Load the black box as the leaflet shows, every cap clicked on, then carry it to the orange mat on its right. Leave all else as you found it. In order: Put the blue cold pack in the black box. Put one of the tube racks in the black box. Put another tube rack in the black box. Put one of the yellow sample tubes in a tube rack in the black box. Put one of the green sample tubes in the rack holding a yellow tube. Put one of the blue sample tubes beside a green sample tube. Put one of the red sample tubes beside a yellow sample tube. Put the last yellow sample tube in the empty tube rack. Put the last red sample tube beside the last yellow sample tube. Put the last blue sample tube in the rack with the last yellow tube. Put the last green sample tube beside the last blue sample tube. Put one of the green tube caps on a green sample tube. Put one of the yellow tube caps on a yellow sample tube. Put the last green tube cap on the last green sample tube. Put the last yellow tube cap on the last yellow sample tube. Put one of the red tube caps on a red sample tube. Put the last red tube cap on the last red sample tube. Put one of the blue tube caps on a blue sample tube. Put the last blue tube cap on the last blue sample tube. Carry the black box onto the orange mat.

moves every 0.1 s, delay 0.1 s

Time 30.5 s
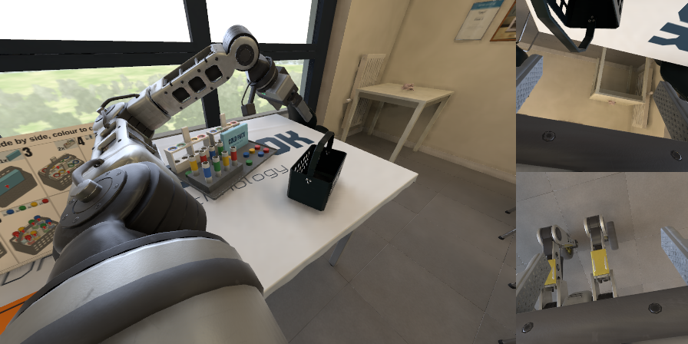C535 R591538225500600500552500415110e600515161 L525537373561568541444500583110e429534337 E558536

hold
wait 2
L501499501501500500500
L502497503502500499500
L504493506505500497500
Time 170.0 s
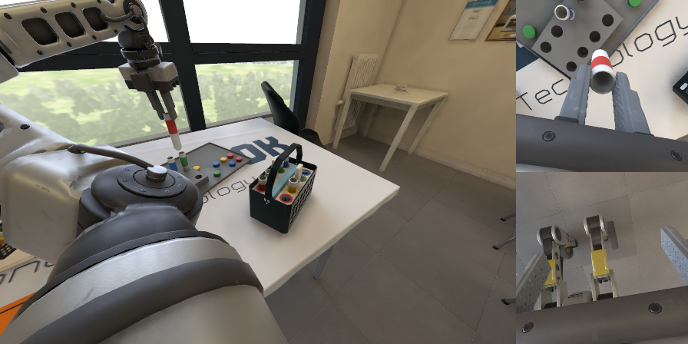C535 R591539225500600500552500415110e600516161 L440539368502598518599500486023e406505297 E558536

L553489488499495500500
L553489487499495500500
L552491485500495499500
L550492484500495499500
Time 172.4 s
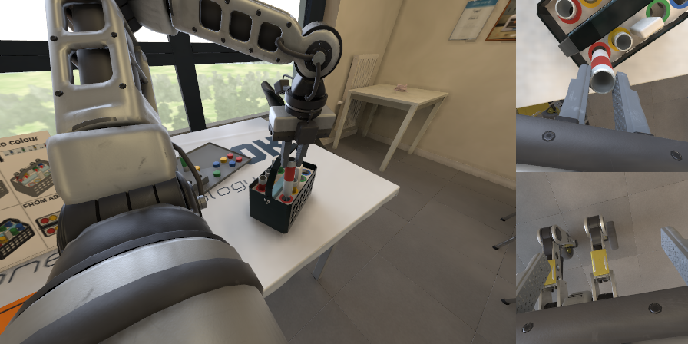C535 R591538225500600500552500415110e600516161 L518555332498599517599500515023e450483326 E558536

hold
L500502500
L500505500
L500508500500500501500
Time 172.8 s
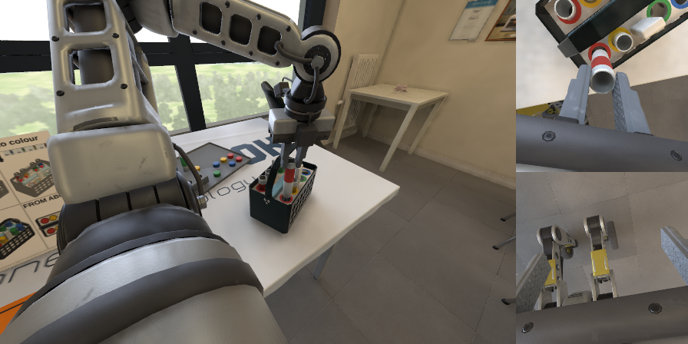C535 R591538225500600500552500415110e600516161 L518556332498599517599500514023e450483326 E558536

L500511500
L500513500
L500515501e503505506
L500517501
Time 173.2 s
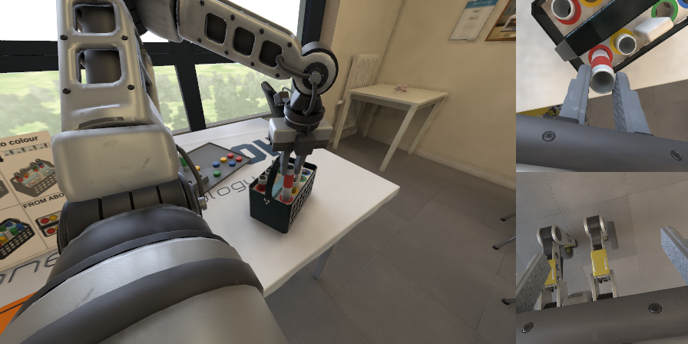C535 R591538225500600500552500415110e600516161 L518561332497599517599501515023e452484327 E558536

L500520501
L500522500
L500523500
L500520500
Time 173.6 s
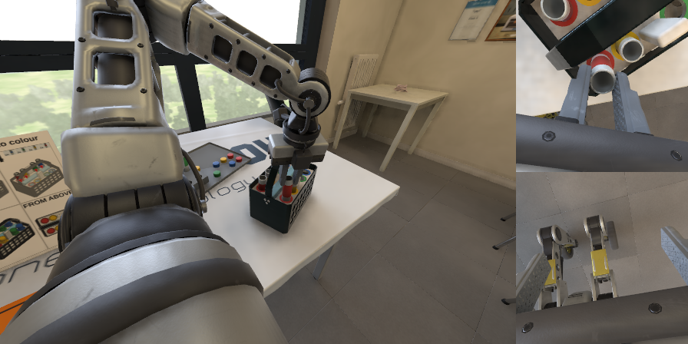C535 R591538225500600500552500415110e600516161 L518570333497599517599501515023e454486330 E558536

L500516499
L500510499
L500506500
hold
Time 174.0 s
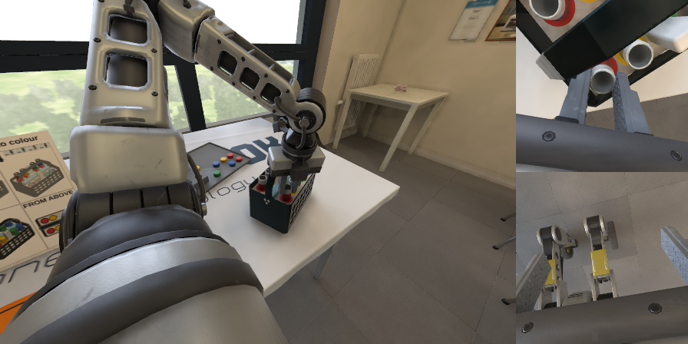C535 R591538225500600500552500415110e600516161 L518576332497599517599501514023e457487332 E558536

hold
hold
L500500500500500500515
L500500500500500500505
hold
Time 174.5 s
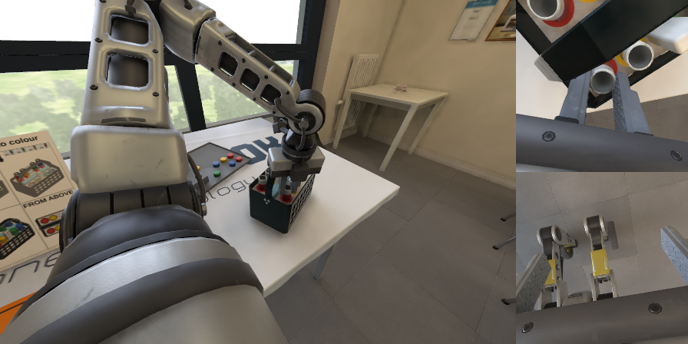C535 R591538225500600500552500415110e600516161 L519576333497599517599501514027e458487332 E558536

hold
hold
hold
hold
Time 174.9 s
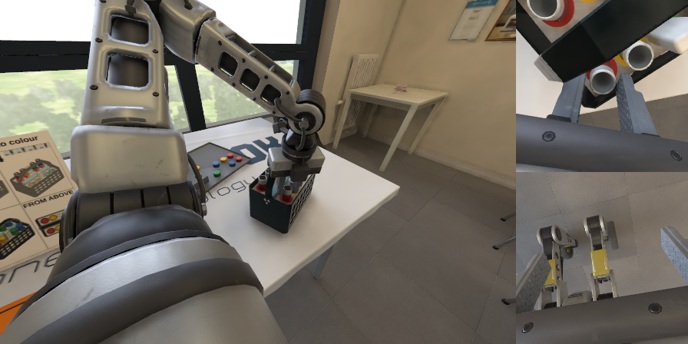C535 R591538225500600500552500415110e600516161 L519576333497599517599500514031e458487332 E558536

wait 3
L500497500
L500493500
L500487500
L501480501
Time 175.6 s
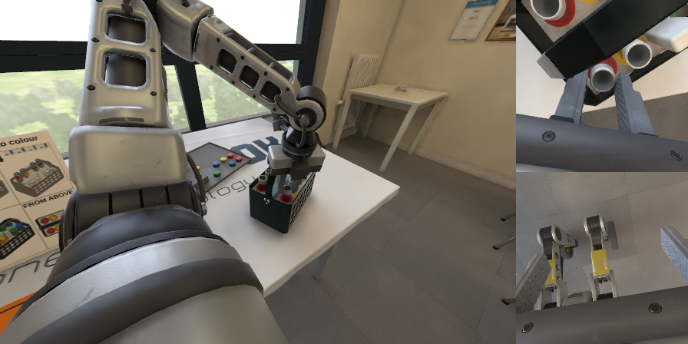C535 R591538225500600500552500415110e600516161 L518574333497599517599501514028e457487332 E558536

L500470501
L500461501
L499458500
L499461501500500500510
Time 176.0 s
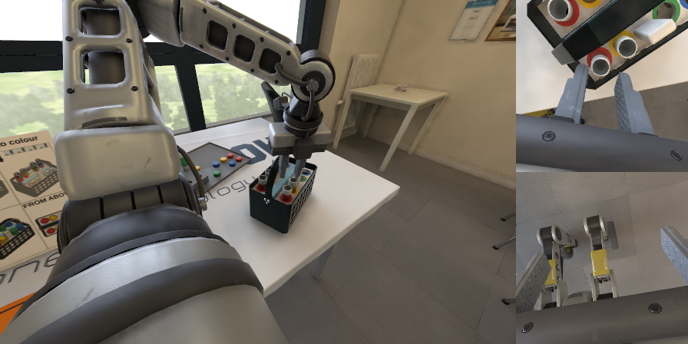C535 R591538225500600500552500415110e600516161 L519560333497599517599500514028e452485328 E558536

L498474501500501500500
L495487503501502500500
L488495506501503500500e485510502
L479497510501503500500
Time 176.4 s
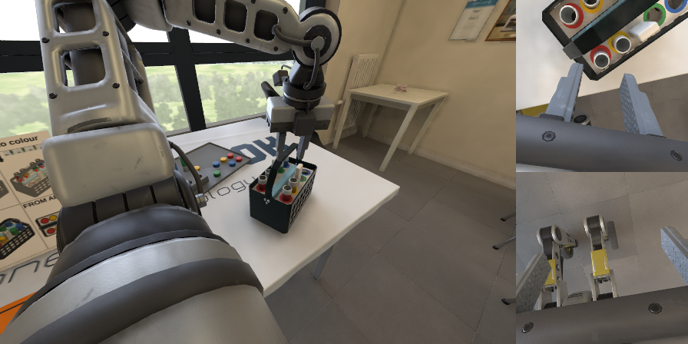C535 R591538225500600500552500415110e600516161 L517551334498598518599500512038e448483325 E558536

L469498515501504500500
L462498519501504501500
L457498521501504501500e459528490
L453499523501504501500e459523480
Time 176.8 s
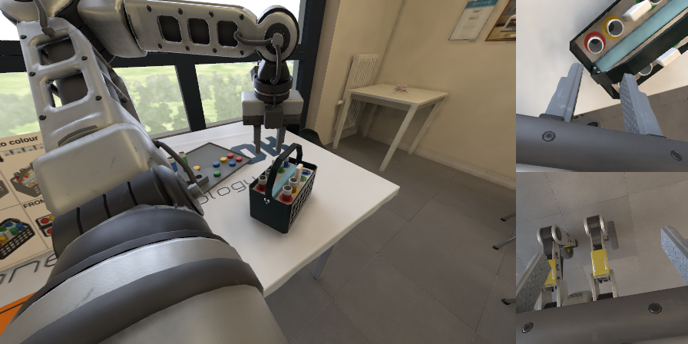C535 R591538225500600500552500415110e600516161 L503550341499598519600500507038e434494326 E558536

L451498524501504500500
L451498525501504500500
L451498525501503501500
L452499524501503501500
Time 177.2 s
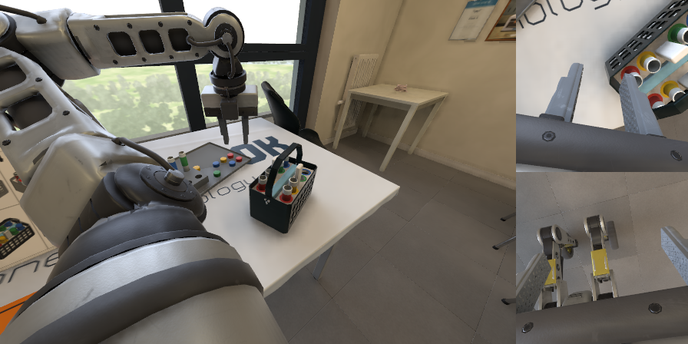C535 R591538225500600500552500415110e600516161 L483549351501598520600499500038e417502316 E558536

L454499523501503501500
L457500522501504501500
L457503523501504501500
L456506524501503501500
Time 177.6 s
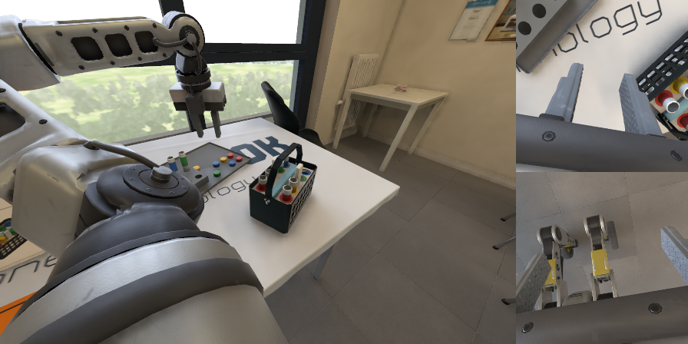C535 R591538225500600500552500415110e600516161 L464549361502598520600499495038e409505305 E558536

L454509524500503500500
L452511525500503500500
L452514525501504501500
L455516524501504501500
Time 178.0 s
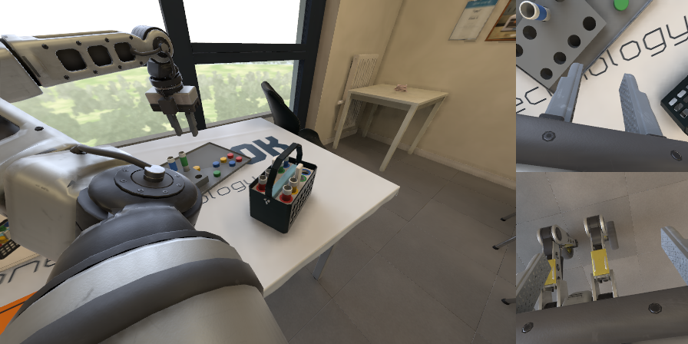C535 R591538225500600500552500415110e600516161 L445553371503598520599499490038e406509300 E558536

L458518522500503500500
L462519520500503500500
L468519516501504501500
L474519512501504501500
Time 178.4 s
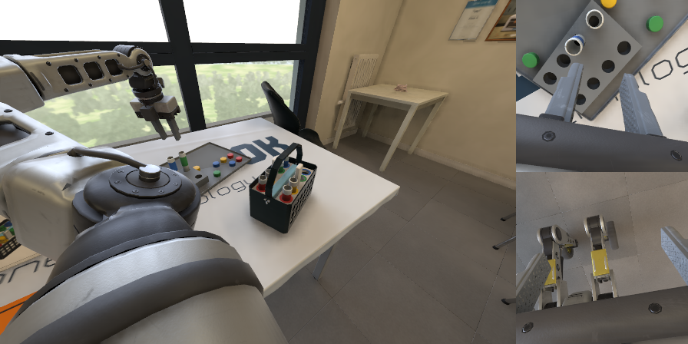C535 R591538225500600500552500415110e600516161 L427561380504598520599499484038e404513300 E558536

L482520509500504500500e498512504
L488521506500503500500
L494522503
L498522501
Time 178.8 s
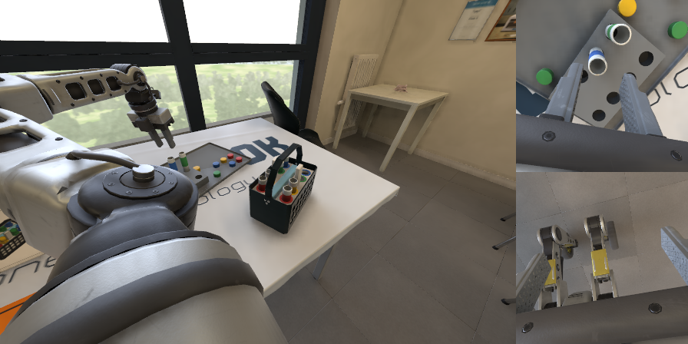C535 R591539225500600500552500415110e600516161 L420570384505598520598499479038e404517302 E558536

L501518500
L501513500
L500507500
hold
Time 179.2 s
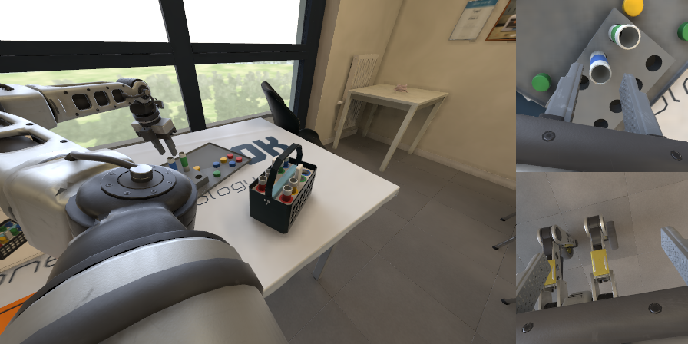C535 R591539225500600500552500415110e600516161 L420577384505598520598500479038e403519302 E558536

hold
hold
L501504499
L500508499
L500512500
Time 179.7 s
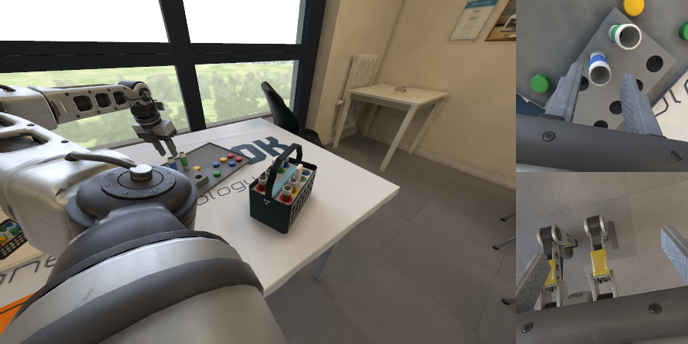C535 R591539225500600500552500415110e600516161 L420579384505598520598500479038e403519302 E558536

L500514500
L500512500500501501500
L500508500
L500504499
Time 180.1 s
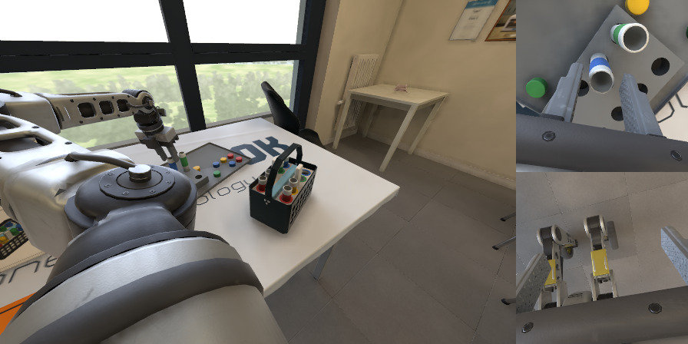C535 R591539225500600500552500415110e600516161 L420584384504598520598500479038e403520302 E558536

Le499504499
L500500500
hold
L500500500500500500462
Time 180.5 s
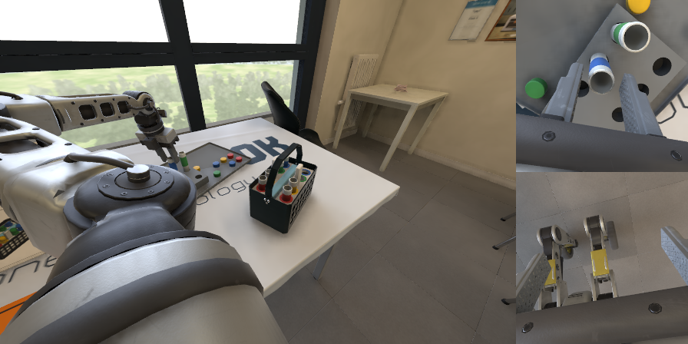C535 R591538225500600500552500415110e600516161 L420584384504598520598500479038e403521302 E558536

hold
L500500500
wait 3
L500497500
L500493500
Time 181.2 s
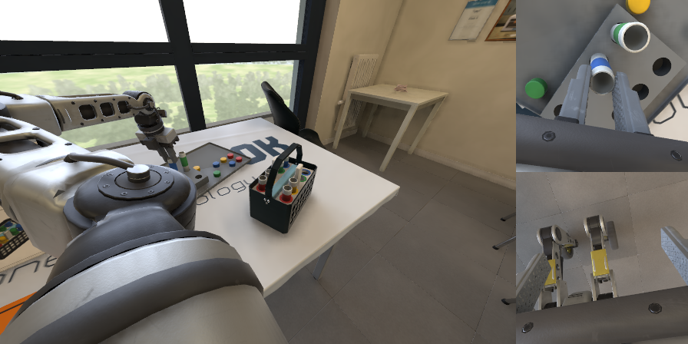C535 R591538225500600500552500415110e600516161 L420584384504598520598500479023e403521302 E558536

L500486500
L500480500
L500476500
L500472500
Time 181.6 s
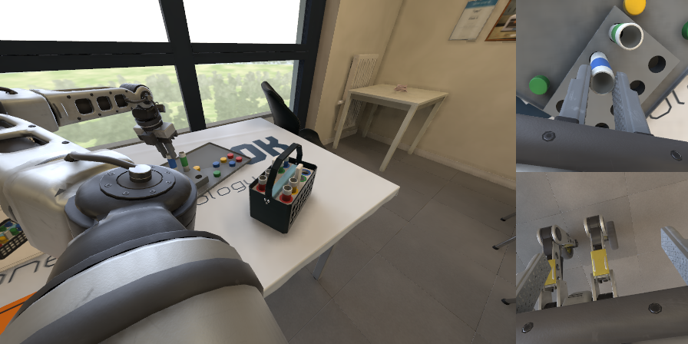C535 R591538225500600500552500415110e600516161 L420579383504598520598500478023e403519302 E558536

L500464499
L501458498e502491499
L502457498
L504460499500499499500
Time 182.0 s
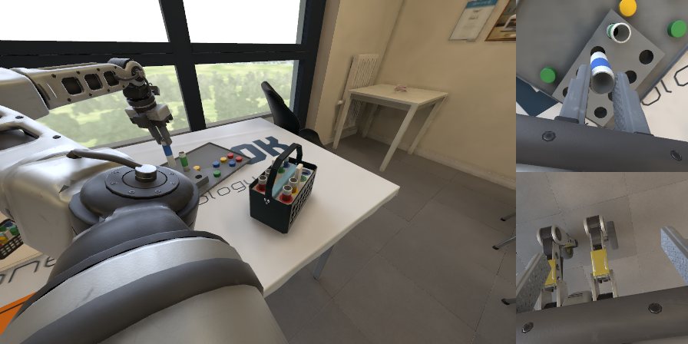C535 R591538225500600500552500415110e600516161 L420564383504598520598501479023e404515301 E558536

L506468500500496500500
L509477501500493500500
L515483503500492500500
L522485505500492500500
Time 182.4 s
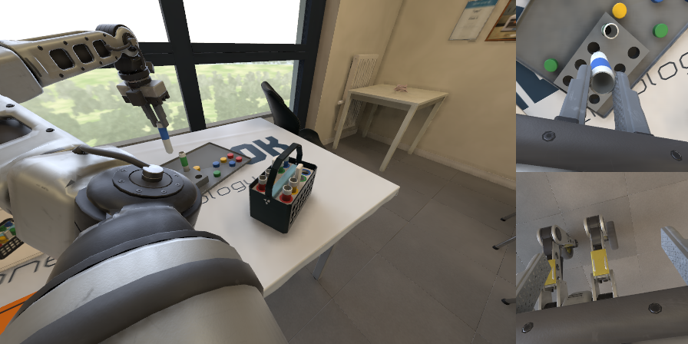C535 R591538225500600500552500415110e600516161 L423550383503598521599500484023e406510303 E558536

L529486506500492500500
L534487506500491500500
L539488506500491500500e512494518
L543488507500492500500
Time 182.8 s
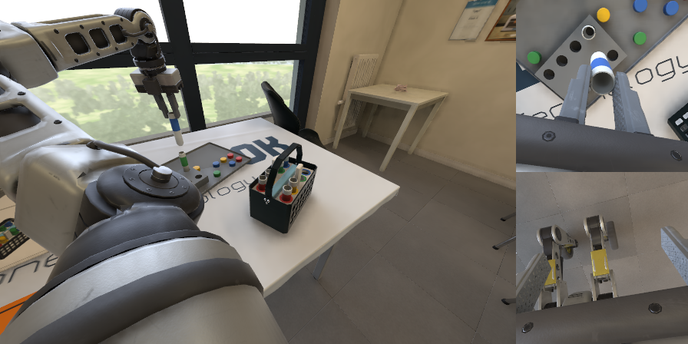C535 R591538225500600500552500415110e600516161 L433544385501598521600500495023e410506308 E558536

L546488506500492499500
L549489505500491499500
L551489505500491500500
L552490506500492500500
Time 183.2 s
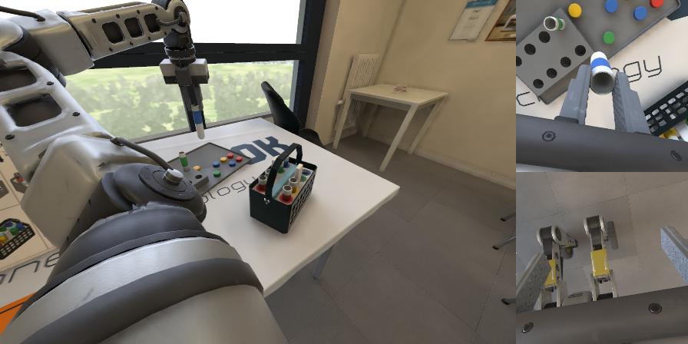C535 R591538225500600500552500415110e600516161 L454538387498598521600500509023e418503317 E558536

L553491505500492499500
L553492503500491499500
L552493500500491499500
L551493498501492499500
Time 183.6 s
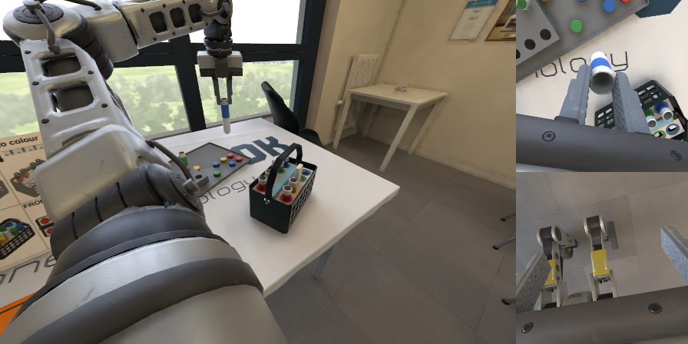C535 R591538225500600500552500415110e600516161 L476534389495598519597501522023e431499328 E558536

L549492496501492499500
L547492494501492500500
L543494491500492500500
L539495487500492499500
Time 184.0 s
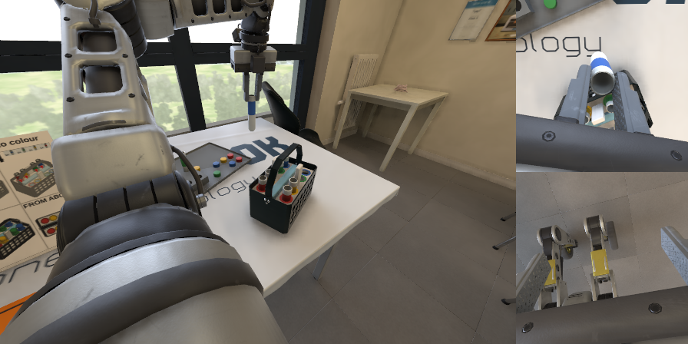C535 R591538225500600500552500415110e600516161 L497532387492598519594501534023e447490331 E558536

L536494483500491499500
L535494479500491499500
L535495477500491500500e524491497
L535495476500491500500e523496500
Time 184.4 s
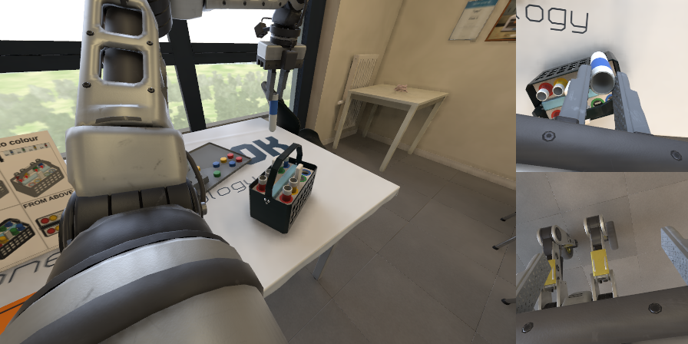C535 R591538225500600500552500415110e600516161 L513530380490598518589500546023e460483329 E558536

L535497475500491500500e523499502
L535499474500492499500e524500501
L536506475500495500500e524503503
L534513478500498500500e523507506
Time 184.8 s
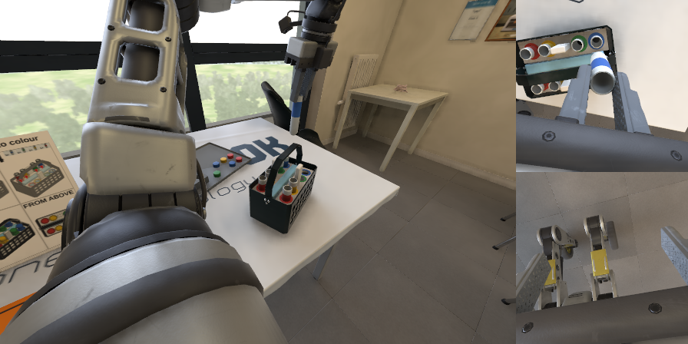C535 R591538225500600500552500415110e600516161 L528528369488598517582500558023e470482329 E558536

L522524487e512512510
L508533495
L500540500499500499500
L499542501
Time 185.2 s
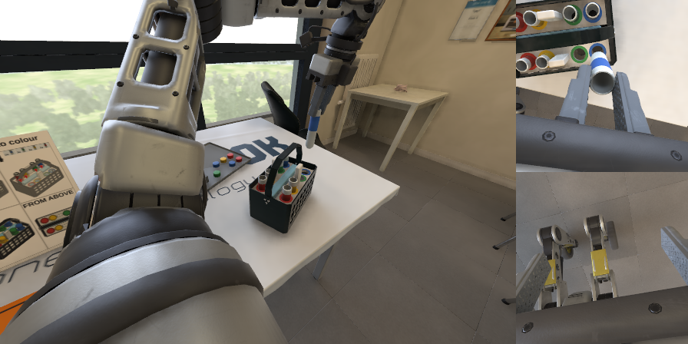C535 R591538225500600500552500415110e600516161 L538537363487598517581500559023e476486333 E558536

L500537500e498512510
L501528500
L501517500
L500510500
